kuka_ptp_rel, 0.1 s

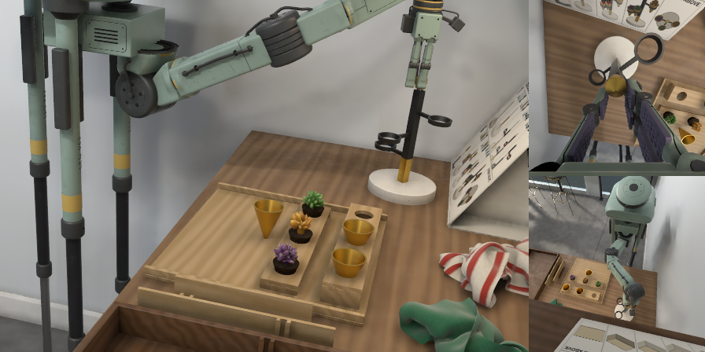R joints 17 117 -78 49 104 -116 -154, 815 108 278, 1 0 -100, 21 -98 0, 24. Torso joints 620. Base. Camera 771 -1388 619, -17 91 -39, 97 22 9

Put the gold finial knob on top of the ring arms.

PTP_REL {A1 -0.21, A2 0.01, A3 -0.11, A4 -0.40, A5 -0.03, A6 -0.22, A7 -0.25}
GRIP(19.8)
